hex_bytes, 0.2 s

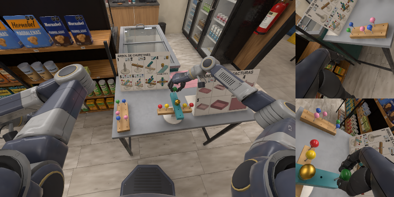R 171 503 459, -4 100 7, -97 -6 22, 15, tips 15 31 124, 23 60 126, 6 63 125, -10 41 62, -21 40 56. L -437 498 226, 0 100 -1, -55 -1 -83, 96, tips 15 12 123, 21 -106 124, 4 -106 125, -13 -107 122, -28 -104 102. Base. Head 0 52. Camera 1519, 0 79 61, 100 0 0

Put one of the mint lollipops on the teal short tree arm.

800800800800800800D458007E080980181780280081B801800800800800800800800800800800800800000800800800800800800800800800800800800800800800800800800800800
